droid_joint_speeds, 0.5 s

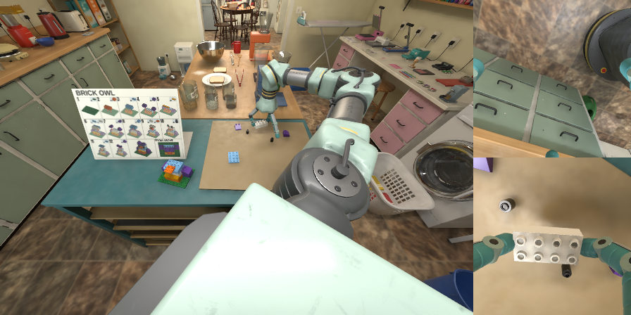R joints 99 93 -107 87 -120 98 -68, 326 -642 943, 0 0 -100, -85 -53 0, 115, tips 0 -48 145, 32 19 146, -96 56 128. L joints 104 80 -85 117 -129 134 -101, 358 427 1096, 0 0 -100, 0 -100 0, 142, tips 0 82 147, 71 -41 147, -71 -41 147. Torso joints 402. Base. Head -54 50. Camera 69 -63 1432, 38 -52 -77, -81 -59 0

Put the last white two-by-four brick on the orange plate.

[0.00, -0.09, 0.14, 0.47, -0.10, 0.20, 0.72, 0.30, 0.000, 0.000, 0.000, 0.000, 0.000, 0.000, 0.000, 0.000, 0.000, 0.00, 0.00, 0.00, 0.00, 0.00, 0.00, 0.00, 0.00, 0.000, 0.000, 0.000, 0.000, 0.000, 0.000, 0.000, 0.000, 0.000, 0.000, 0.000, 0.000, 0.000, 0.00, 0.00]
